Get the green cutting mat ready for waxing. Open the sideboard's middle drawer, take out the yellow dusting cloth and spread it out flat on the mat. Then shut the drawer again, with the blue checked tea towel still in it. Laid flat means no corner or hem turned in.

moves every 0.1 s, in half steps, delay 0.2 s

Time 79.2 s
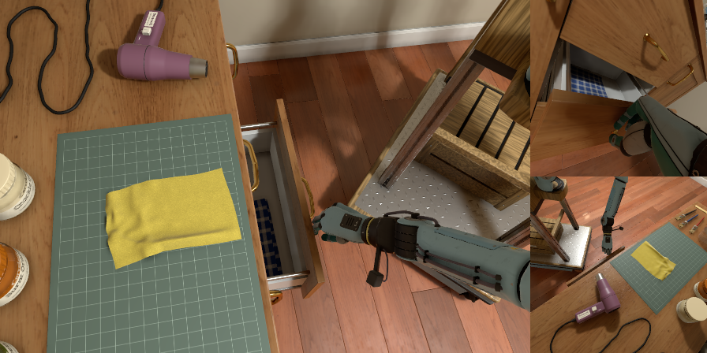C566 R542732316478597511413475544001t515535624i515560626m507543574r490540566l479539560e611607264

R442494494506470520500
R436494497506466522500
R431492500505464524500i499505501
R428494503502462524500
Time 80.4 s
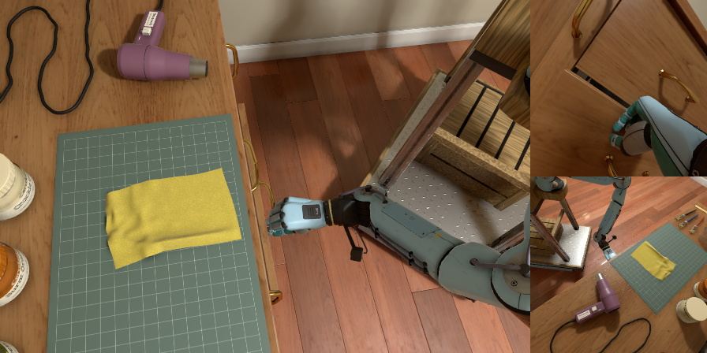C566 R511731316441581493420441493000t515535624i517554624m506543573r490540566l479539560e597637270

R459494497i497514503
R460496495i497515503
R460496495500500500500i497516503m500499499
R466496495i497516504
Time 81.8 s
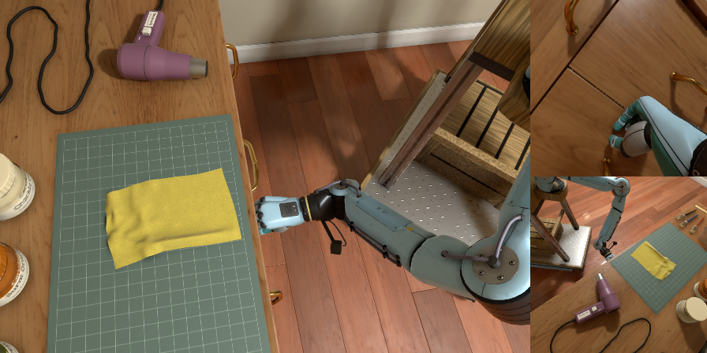C566 R500731316437577489424436486006t515531624i516561625m507544575r490540566l479539560e592643273

R557470510500500497500t500490500i500526496
R574458512500500494500m499499499
R585448515501500493500i501494501e540454472
R594444517503500491500i501481503e546454472
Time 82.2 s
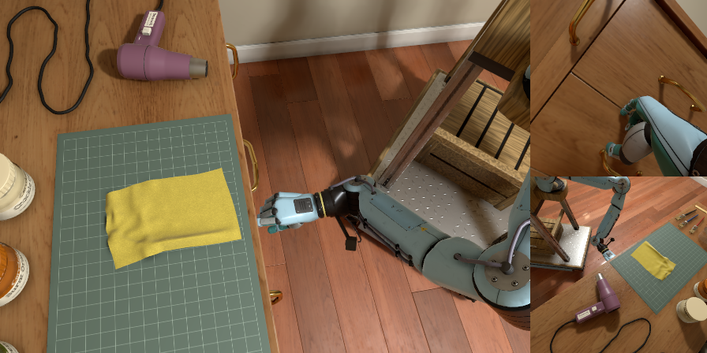C566 R509728317438578489424437486037t515518624i513598622m507544574r490540566l479539560e595641271

R594442517501500490500i501481503e546454475
R574454515i501488501e533464482
R543472507e518476490
R516488504
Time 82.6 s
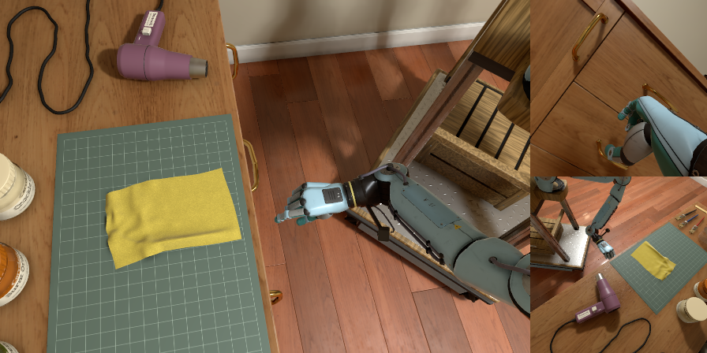C566 R525718320442581490420441486031t515516624i515581625m506543574r490540566l479539560e602633267

hold
hold
hold
hold
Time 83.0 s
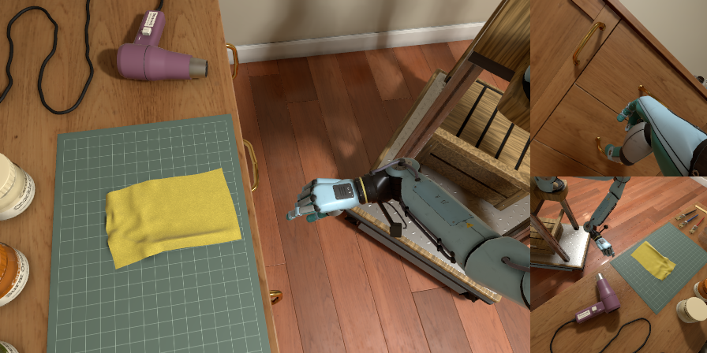C566 R528716321443581490420442486030t515516624i515578625m506543574r490540566l479539560e604630265

hold
hold
hold
hold
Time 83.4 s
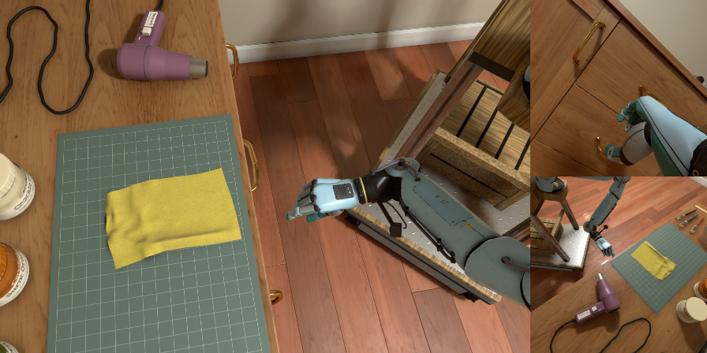C566 R528716321443581490420442486030t515516624i515578625m506543574r490540566l479539560e604630265

hold
hold
hold
hold
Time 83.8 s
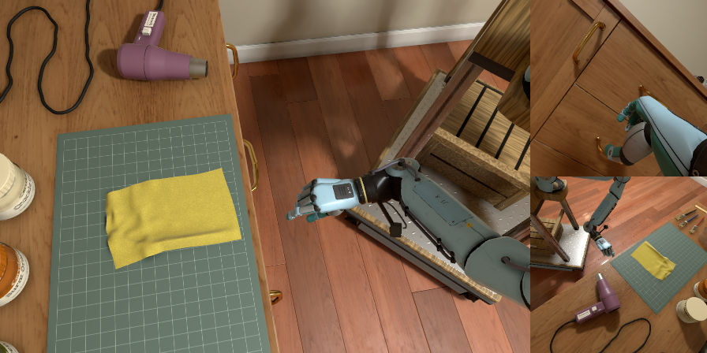C566 R528716321443581490420442486030t515516624i515578625m506543574r490540566l479539560e604630265

done
